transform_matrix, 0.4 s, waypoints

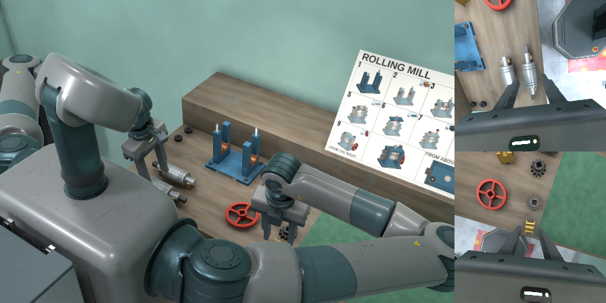R 449 -176 79, 17 3 -98, 16 -99 0, 51. L 452 223 81, 14 -5 -99, -99 0 -14, 61. Base. Camera -285 -490 1008, 65 42 -64, 55 -84 1
right matrix: 0.972 0.160 0.172 0.449 0.158 -0.987 0.028 -0.176 0.174 0.000 -0.985 0.079; gripper: 0.051
left matrix: -0.010 -0.990 0.139 0.452 -0.999 0.002 -0.053 0.223 0.052 -0.139 -0.989 0.081; gripper: 0.061
base: 0.000 0.000 0.000

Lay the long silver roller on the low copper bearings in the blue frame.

left matrix: -0.009 -0.990 0.139 0.461 -0.999 0.001 -0.053 0.220 0.052 -0.139 -0.989 0.026
